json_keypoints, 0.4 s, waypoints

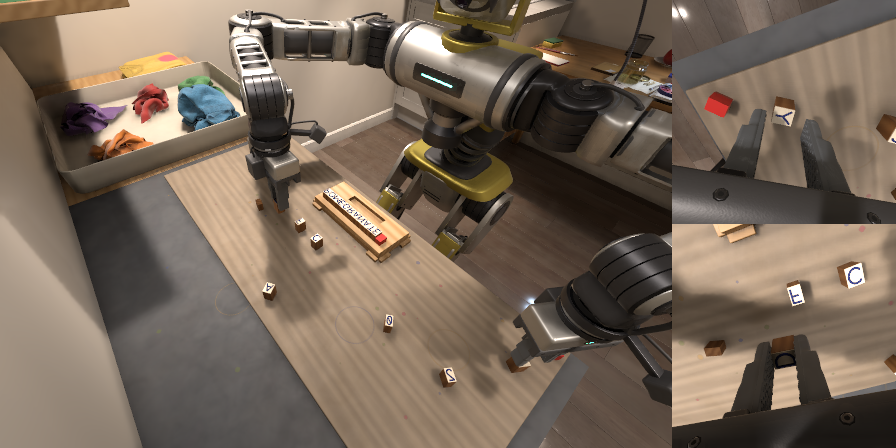R 442 -72 98, 0 0 -100, 8 100 0, 19. L 309 403 69, 0 0 -100, 86 -51 0, 32. Base. Camera 640 348 513, -43 -53 -73, -78 62 2
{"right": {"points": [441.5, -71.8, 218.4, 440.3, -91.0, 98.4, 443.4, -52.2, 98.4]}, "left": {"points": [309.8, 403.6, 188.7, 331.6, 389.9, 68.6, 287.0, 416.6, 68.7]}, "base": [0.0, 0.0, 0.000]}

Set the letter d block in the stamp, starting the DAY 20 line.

{"right": {"points": [392.1, -58.7, 219.2, 387.3, -67.8, 99.2, 397.2, -50.2, 99.2]}, "base": [-0.1, -0.1, 0.000]}
